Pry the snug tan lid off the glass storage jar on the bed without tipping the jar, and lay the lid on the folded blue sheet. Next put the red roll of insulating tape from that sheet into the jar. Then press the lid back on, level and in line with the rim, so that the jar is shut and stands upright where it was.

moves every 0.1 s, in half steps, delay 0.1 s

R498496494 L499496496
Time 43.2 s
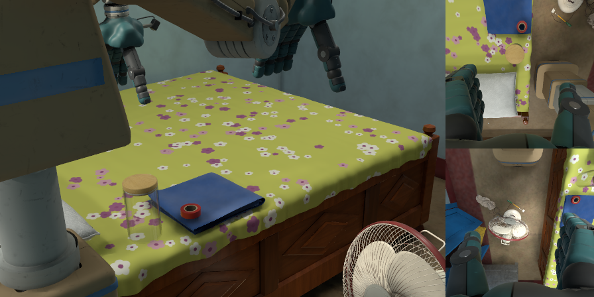C523 R539574532501600500439500579156t500404681i543593684m514593684r486593684l457593684e504536461 L433597589500600499562499421156t500597680i543407683m514407683r486407683l457407683e362550551

R499498496
R499504496e504494505 L500494497e511506504
R499510496e504502505 Le509508508
R496516495e504508505 L498494497e507510510
R498520497e504512505 Le507512512
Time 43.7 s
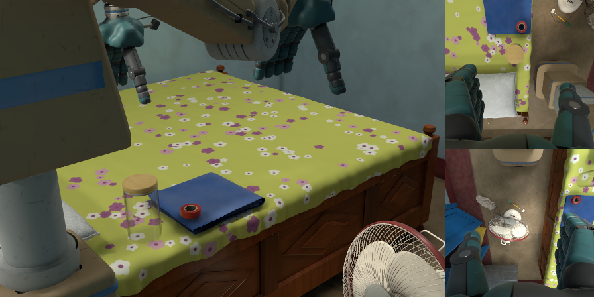C523 R539576532501600500439501579156t500404681i543593684m514593684r486593684l457593684e504538461 L433597588500600499562499421156t500597680i543407683m514407683r486407683l457407683e362551551

R499526496e504518505 Le508514514
R499530496e504522505 Le509516516
R499532496e504526505 Le507516517
R498536494e504528505 L500494497e509518518
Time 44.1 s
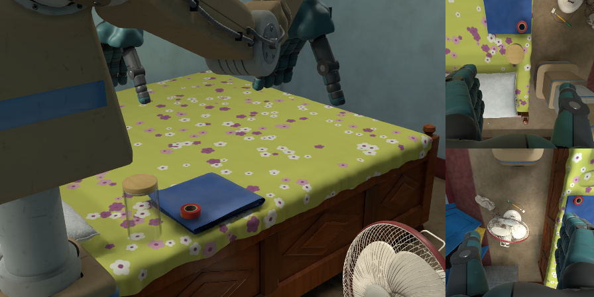C523 R539583532501600500439501579156t500404681i543593684m514593684r486593684l457593684e504547461 L433597588500600499562499421156t500597680i543407683m514407683r486407683l457407683e360553555

R498538494e504530505 Le510518517
R499538496e504530505 Le509518516
R498536497e505530506 L498496497e507518517
R498534497e505530506 Le509518516
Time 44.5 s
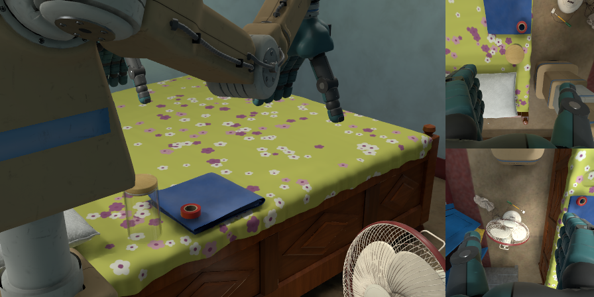C523 R539592532501600500439500579156t500404681i543593684m514593684r486593684l457593684e504556461 L433596589500600499562499421156t500597680i543407683m514407683r486407683l457407683e360555559

R499532496e505526506 Le509518513
R499530496e504522505 Le510518510
R499526496e504518505 Le510518510
R498520494e504514505 L498498497e510518507
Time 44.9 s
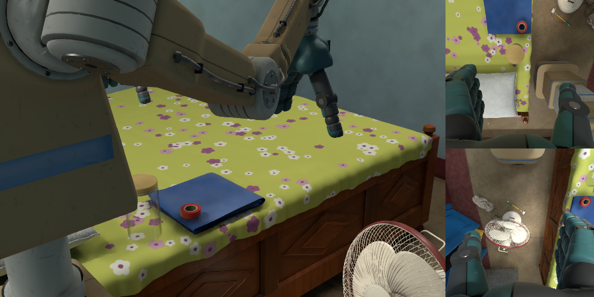C523 R539600532501600500439501579156t500404681i543593684m514593684r486593684l457593684e504564461 L433596589500600499562499421156t500597680i543407683m514407683r486407683l457407683e360557562

R499514496e504506505 Le511516504
R499508496e504500505 L499498496
hold
hold
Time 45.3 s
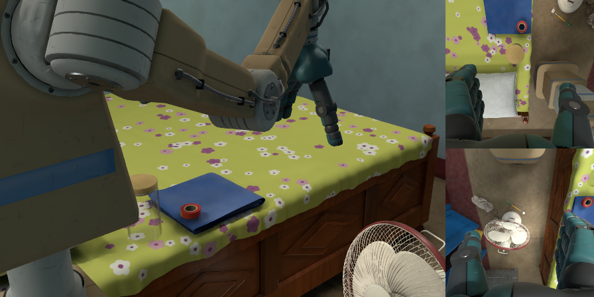C523 R539603532501600500439501579156t500404681i543593684m514593684r486593684l457593684e504567461 L433597588500600499562499421156t500597680i543407683m514407683r486407683l457407683e359558562

hold
hold
hold
R498502497 L499500498
R498510497e504502505 L499510498e510522500
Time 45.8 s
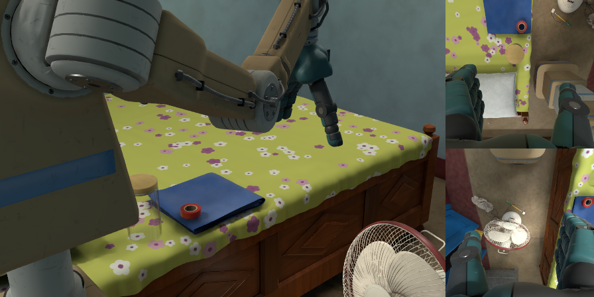C523 R539604532501600500439500579156t500404681i543593684m514593684r486593684l457593684e504567461 L433597589500600499562499421156t500597680i543407683m514407683r486407683l457407683e360558562

R499522496e505514506 L498520497e508532501
R500530497e506524505 L498528497e508540501
R500538497e505528506 L500534497e508546501
R498550497e504534505 L499544496e509552498
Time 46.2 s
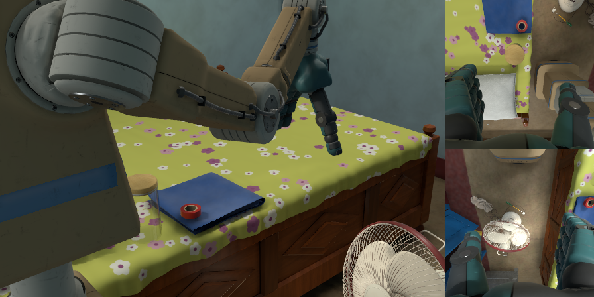C523 R539609532501600500439500579156t500404681i543593684m514593684r486593684l457593684e505571462 L433603589500600499562499421156t500597680i543407683m514407683r486407683l457407683e359562562

R498554497e502534503 L498546497e507552500
R499548496498500501500e505532504 L498538497e507548500
R499542496e508532507 L498534497e508546504
R499546496e506536505 L499538496e507548502
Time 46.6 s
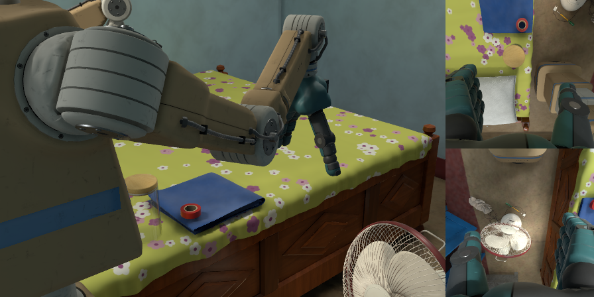C523 R539623532500600499439501579156t500404681i543593684m514593684r486593684l457593684e505584462 L433614589500600499562499421156t500597680i543407683m514407683r486407683l457407683e359573563

R496550495500500503500e505538504 L499540496e508550501
R496552495e506536505 L498540497e508548501
R499546496e506534505 L499536498e507546502
R499544496498500501500e506532505 L499534498e507542502
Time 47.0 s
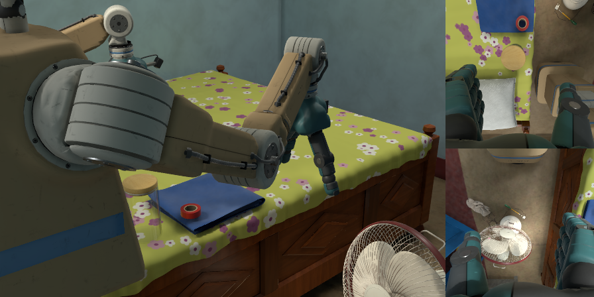C523 R539633532499600498439500579156t500404681i543593684m514593684r486593684l457593684e505592462 L433623588500600499562499421156t500597680i543407683m514407683r486407683l457407683e358579563

R498548497e506534505 L498536497e507544502
R499548496500500503500e506536505 L498536497e507544502
R496546495e506536505 L498534497e506542505
R498548494498500501500e505536506 L498534497e505542504
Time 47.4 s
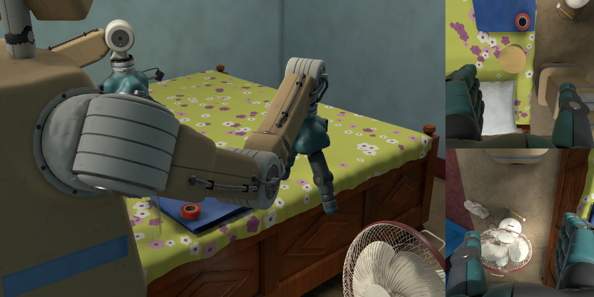C523 R539644532497600497439500579156t500404681i543593684m514593684r486593684l457593684e505601462 L433631589500600499562499421156t500597680i543407683m514407683r486407683l457407683e357586563

R496548495498500501500e505536506 L498534497e505542504
R498550497500500503500e506536505 L499536498e505542504
R498550497500500503500e506536505 L499536498e505542504
R498552494498500501500e506538505 L498534497e505540504
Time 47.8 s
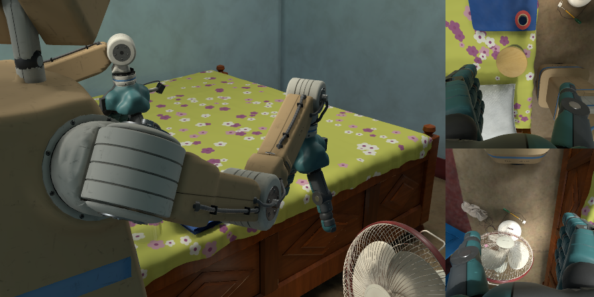C523 R539657532495600496439500579156t500404681i543593684m514593684r486593684l457593684e506614462 L433641589500600499562499421156t500597680i543407683m514407683r486407683l457407683e356594564

R496548495498500501500e505536506 L498532497e505538504
R496546495498500501500e508534507 L498530497e505536504
R496546495500500503500e508534507 L498532497e504536505
R498550494498500504500e508536507 L498534497e504536505
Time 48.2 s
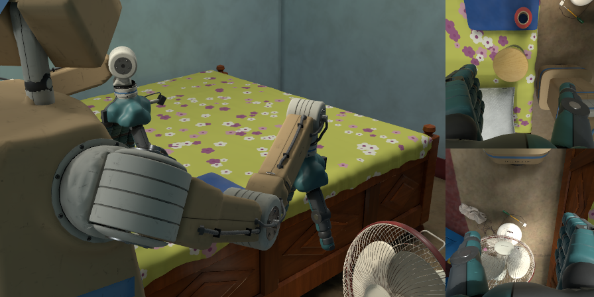C523 R538669531494600495439500579156t500404681i543593684m514593684r486593684l457593684e506624463 L433649588500600499562499421156t500597680i543407683m514407683r486407683l457407683e355598565

R498552494e508538507 L499534498e504534505
R496548495498500501500e506538508 L499530498e502528506
R496536495500500503500e509536508 L498520497e500516507
R498522497e508524507 L496510495e502512506
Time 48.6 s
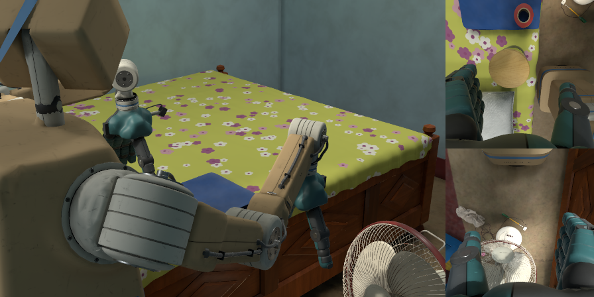C523 R538680531492599493439500579156t500404681i543593684m514593684r486593684l457593684e507635463 L433657588500600499562499421156t500597680i543407683m514407683r486407683l457407683e354600566

R499508496e505504506
R498500497e505492506
L496498498
hold
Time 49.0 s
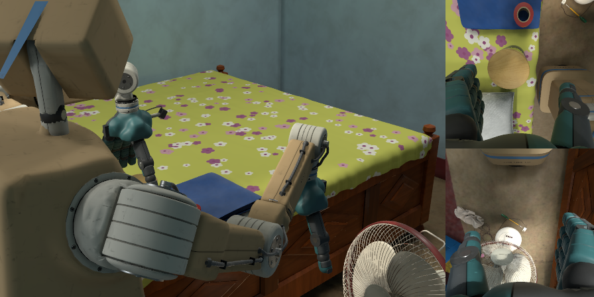C523 R538681531492599494439500579156t500404681i543593684m514593684r486593684l457593684e507636463 L433657588500600499562499421156t500597680i543407683m514407683r486407683l457407683e354599566

hold
L499500508502500499500t500498500i500502500m500502500r500502500l500502500
L500506520t500493500i500507500m500507500r500507500l500507500
L503512530t500488500i500512500m500512500r500512500l500512500
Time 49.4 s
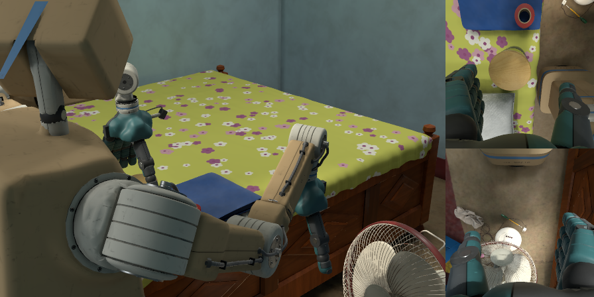C523 R538681531492599494439500579156t500404681i543593684m514593684r486593684l457593684e507637463 L433658591500600499562499421156t500594681i543409684m514409684r486409684l457409684e354602567

L505516534503500500500t500489500i500512500m500512500r500512500l500512500
L503522525t500490500i500511500m500511500r500511500l500511500
L499524513t500490500i500511500m500511500r500511500l500511500
L498522504t500490500i500504500m500504500r500504500l500504500
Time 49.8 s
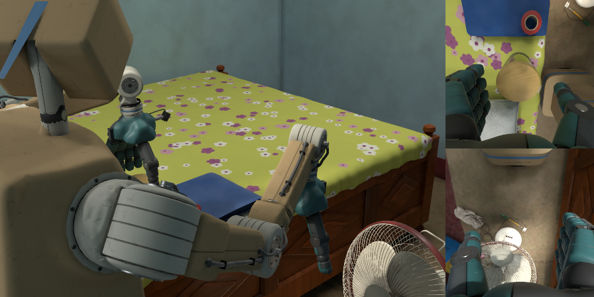C523 R538681531492599493439500579156t500404681i543593684m514593684r486593684l457593684e507637463 L434664597500600500562500421132t500582681i543424684m514424684r486424684l457424684e358611566

L497520500t500496499i500504500m500504500r500504500l500504500
L498512497t500498499i500503500m500503500r500503500l500503500
L498504497i500499500m500499500r500499500l500499500
L499498498t500495501i500502500m500502500r500502500l500502500
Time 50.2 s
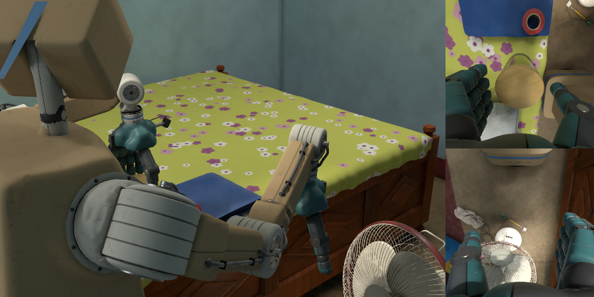C523 R538681531492599493439500579156t500404681i543593684m514593684r486593684l457593684e507637463 L434667597500600500562500421123t500577681i543427684m514427684r486427684l457427684e358614566

Lt500499500
Lt500496501i500501500m500501500r500501500l500501500
Lt500490501i500504500m500504500r500504500l500504500
L498496497t500497500i500504500m500504500r500504500l500504500
L498498497t500493499i500509500m500509500r500509500l500509500
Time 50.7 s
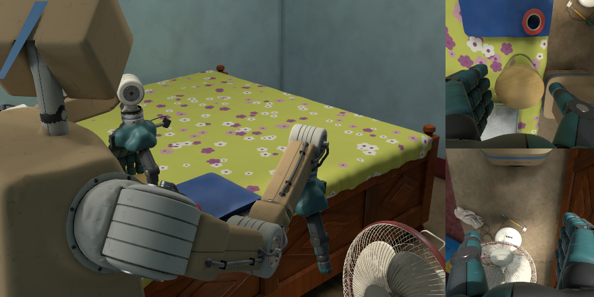C523 R538681531492599493439500579156t500404681i543593684m514593684r486593684l457593684e507637463 L434667597500600500562500421116t500571682i543429684m514429684r486429684l457429684e358614566

Lt500492499i500511500m500511500r500511500l500511500
Lt500491499i500511500m500511500r500511500l500511500
Lt500490500i500511500m500511500r500511500l500511500
Lt500497500i500501500m500501500r500501500l500501500
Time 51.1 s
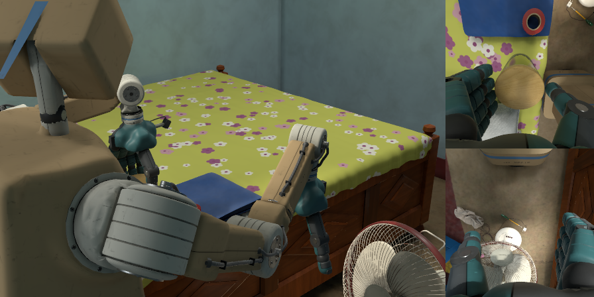C523 R538681531492599493439500579156t500404681i543593684m514593684r486593684l457593684e507637463 L434668597500600500562500421100t500565681i543439684m514439684r486439684l457439684e358615566

Lt500488500i500504500m500504500r500504500l500504500
Lt500479499i500507500m500507500r500507500l500507500
Lt500474498i500510500m500510500r500510500l500510500
Lt500474497i500512499m500513499r500513499l500512499
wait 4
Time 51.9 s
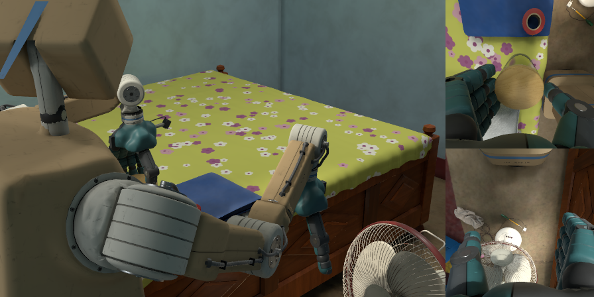C523 R538681531492599493439500579156t500404681i543593684m514593684r486593684l457593684e507637463 L434668597500600501562500421091t500560680i543443684m514443684r486443684l457443684e358615565

hold
L498492497
L496490495
hold
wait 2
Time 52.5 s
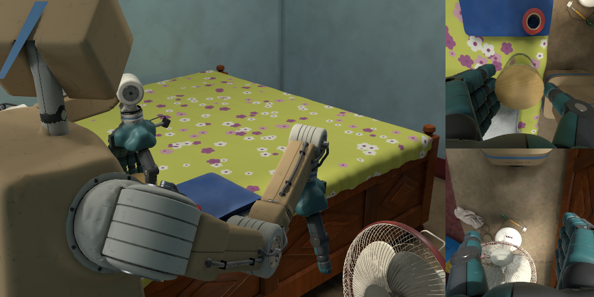C523 R538681531492599493439500579156t500404681i543593684m514593684r486593684l457593684e507637463 L434667597500600501562500421091t500560680i543443684m514443684r486443684l457443684e358614566

L499492498499500498500
L497490500495500496500
L497490500495500496500
L496490498498500497500
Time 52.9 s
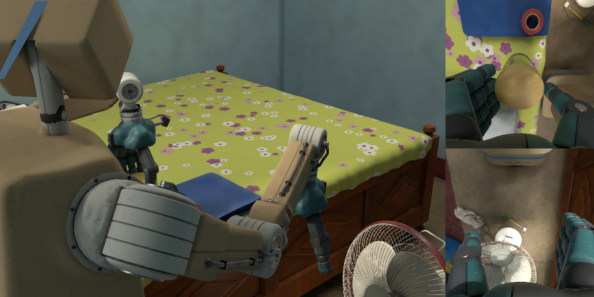C523 R538681531492599493439500579156t500404681i543593684m514593684r486593684l457593684e507637463 L434666597502600498562497421091t500560680i543443684m514443684r486443684l457443684e357612566

L498484497
L499478496501500502500
L499476496505500504500
L500476497505500504500
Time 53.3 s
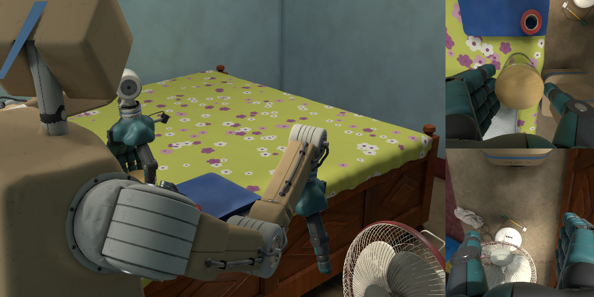C523 R538681531492599493439500579156t500404681i543593684m514593684r486593684l457593684e507637463 L434664597502600498562497421091t500560680i543443684m514443684r486443684l457443684e357610566

L498482497504500502500
hold
hold
L499496498
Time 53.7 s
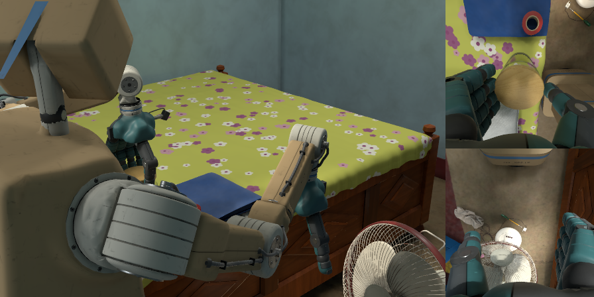C523 R538681531492599493439500579156t500404681i543593684m514593684r486593684l457593684e507637463 L434661597500600501562500421091t500560680i543443684m514443684r486443684l457443684e357608567

L500496500
L504496512
L510494527
L518494549
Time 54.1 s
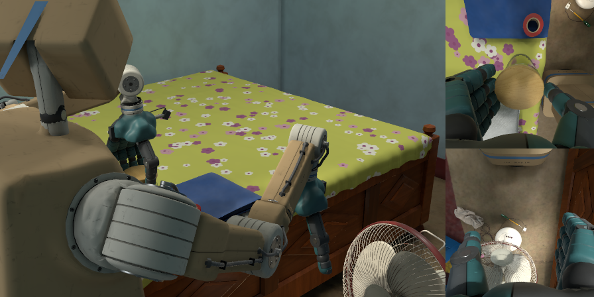C523 R538681531492599493439500579156t500404681i543593684m514593684r486593684l457593684e507637463 L435661599500600500562500421091t500560680i543443684m514443684r486443684l457443684e359610567

L526496565
L531498579
L534502584
L534516584
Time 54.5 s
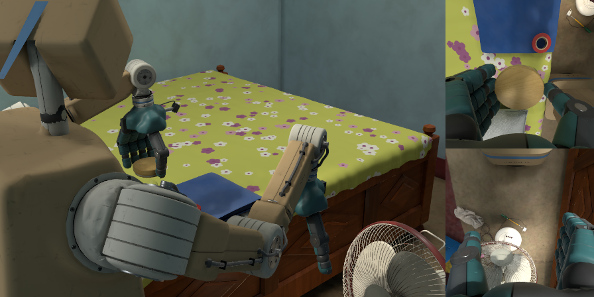C523 R538681531492599494439500579156t500404681i543593684m514593684r486593684l457593684e507637463 L442662618501600499562499421091t500560680i543443684m514443684r486443684l457443684e378621571

L532530581
L530546575504498502500
L527556567
L525564561
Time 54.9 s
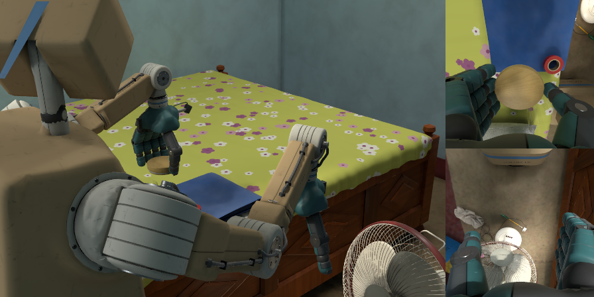C523 R538681531492599494439500579156t500404681i543593684m514593684r486593684l457593684e506637463 L449672635500600498562498422091t500560680i543443684m514443684r486443684l457443684e398623572

L522568553
L515568534
L506564515
L499552506
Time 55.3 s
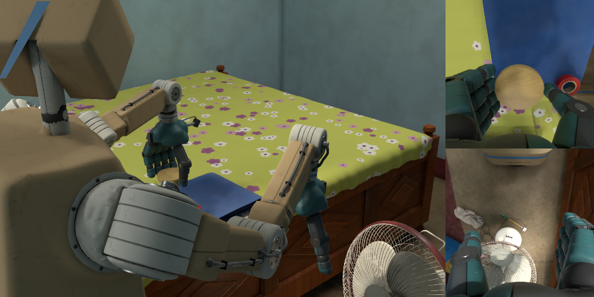C523 R538681531492599494439500579156t500404681i543593684m514593684r486593684l457593684e506637463 L452686643500600498562499422090t500560680i543443684m514443684r486443684l457443684e410622572

L499540498504500499500
L498530497
L496524495
L498512494
